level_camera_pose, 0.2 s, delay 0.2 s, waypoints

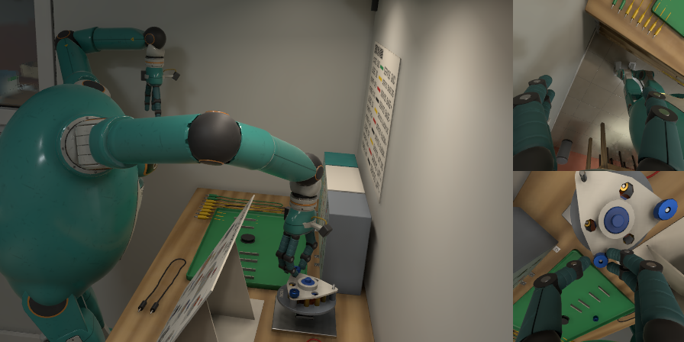R 133 591 1121, 0 100 0, -69 0 -72, 23, tips 0 -20 145, 12 19 147, -12 20 147. L -311 393 1760, 0 100 0, 34 0 -94, 126, tips 0 75 145, 12 -74 147, -12 -74 147. Base. Camera 691, 2 31 95, 100 -7 0
R533648530500600500431500428023t500500500i500500500m500500500 L422598690500600500534500406126t500500500i500500500m500500500 B500500500

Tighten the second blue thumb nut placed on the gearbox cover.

R533648530500600500519500402024t500499500i500499500
